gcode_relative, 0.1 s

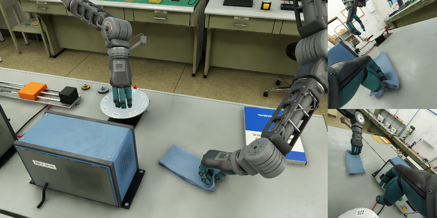R 381 -177 168, 0 0 -100, 92 39 0, 29, tips 15 25 124, 21 69 125, 4 69 125, -12 69 121. L 482 131 20, -4 -12 -99, 31 94 -13, 1, tips 15 -35 125, 21 -51 126, 4 -50 125, -13 -47 122. Base. Camera 1004 160 680, -74 -25 -62, -31 95 -2

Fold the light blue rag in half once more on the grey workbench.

T1 G91 G1 X0.0 Y0.0 Z0.0 A0.0 B0.0 C0.0 S29.5
T2 G91 G1 X-0.7 Y-4.3 Z13.5 A0.9 B-0.6 C0.0 S0.0
